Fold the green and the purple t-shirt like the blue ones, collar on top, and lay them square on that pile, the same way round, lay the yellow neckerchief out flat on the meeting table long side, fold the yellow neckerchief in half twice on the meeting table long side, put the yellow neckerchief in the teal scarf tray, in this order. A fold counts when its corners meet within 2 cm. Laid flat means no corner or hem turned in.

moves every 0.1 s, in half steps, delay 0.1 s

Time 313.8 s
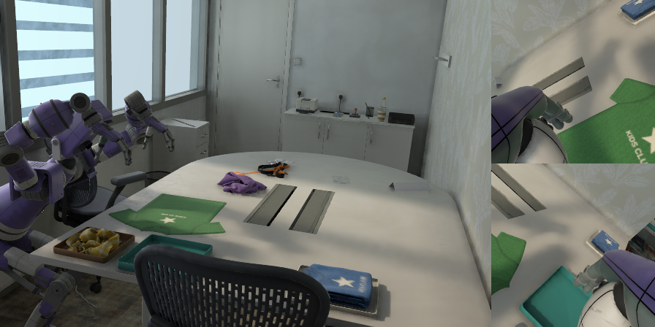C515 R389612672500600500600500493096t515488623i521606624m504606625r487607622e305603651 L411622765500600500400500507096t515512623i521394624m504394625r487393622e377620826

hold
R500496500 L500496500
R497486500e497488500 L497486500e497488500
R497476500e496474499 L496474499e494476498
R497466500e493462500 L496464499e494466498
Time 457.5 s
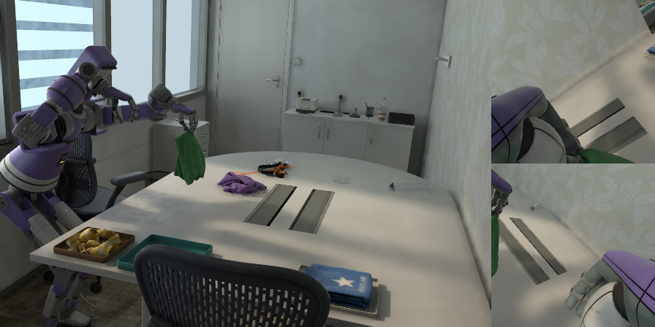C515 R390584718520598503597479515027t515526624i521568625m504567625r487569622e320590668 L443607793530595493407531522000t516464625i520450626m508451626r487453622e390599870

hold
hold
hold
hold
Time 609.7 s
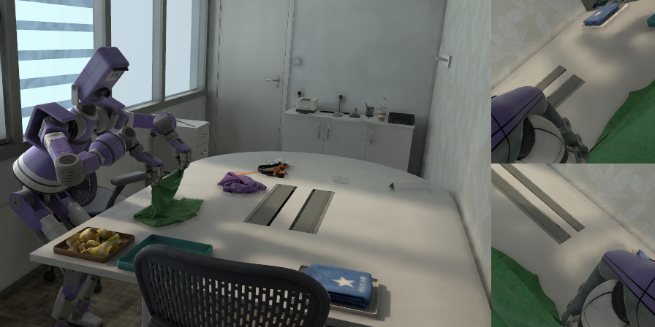C515 R414652738508600499599492492000t512540625i519549625m505550626r487547622e349626677 L433652801507600496413508548000t516458626i523448626m505450626r488453622e392618888

R530450482501496488500 L530448485494504491500
R538438478500494486500 L540438482494504488500
R541434477499494484500 L544434480492504487500
R543432477500496483500 L545432481492506487500
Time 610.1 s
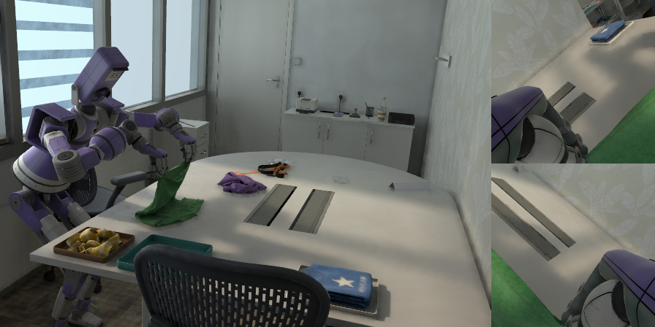C515 R422640734518598500598482496000t512540625i519549625m505550626r487547622e349622676 L441640797515598491415518550000t516458626i523449626m505450626r488453622e395616885

R545434478502496484500 L544434480492506487500
R548436477499494484500e507474500 L547434479490504486500
R548438477499494484500e507474500 L545436481490504486500
R549436479500494483500 L545436481493506485500
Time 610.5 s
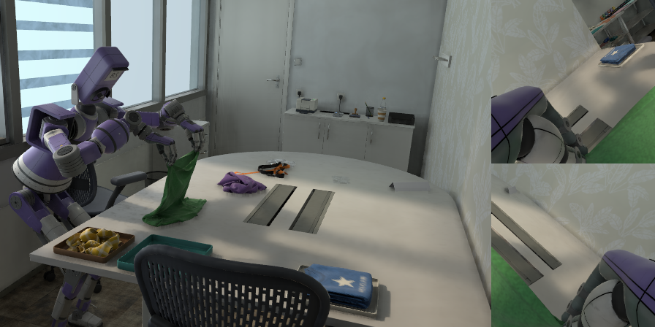C515 R432625729529596500596471500000t512540626i519549625m505550626r487547622e350617675 L451625792524596484419529551000t516458626i523449626m505450626r488453622e399614881

R551436480502494484500 L548438480493506485500
R553438481500496486500 L552438483492504487500e518480478
R554438482500496486500 L554438482491504489500
R553442481500496486500 L556438483493504490500
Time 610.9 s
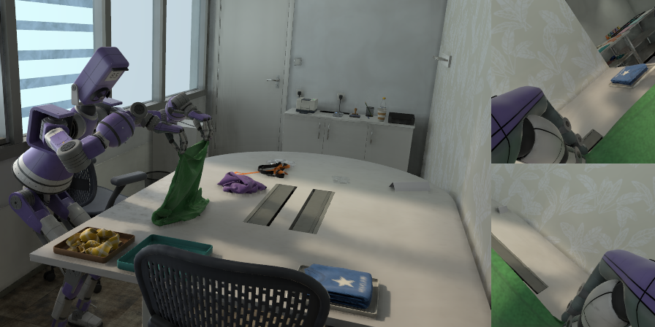C515 R442613725538593502593462503000t512540626i519549625m505550626r487547622e353613677 L461613788531593479424538553000t516458626i523449626m505450626r488453622e403610875

R554442479502496487500 L557440482493504490500
R555444480502496487500e521476515 L557442482493504490500
R557444482502494487500 L558442484491504489500
R557444482500494486500 L558442484491504489500
